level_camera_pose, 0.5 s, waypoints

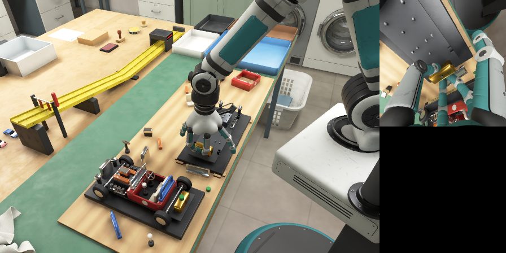R 40 652 664, 0 100 -1, -46 -1 -89, 20, tips 0 -20 147, 90 -29 145, 10 13 146, -10 14 146, -89 -29 145. Base. Camera 730, 0 65 76, 100 0 0
R510663416500600499454499411020t500500500i500500500m500500500r500500500l500500500 B500500500

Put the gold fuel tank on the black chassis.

R510666416500600499454499411005t500521487m496480489r502485492l499499500
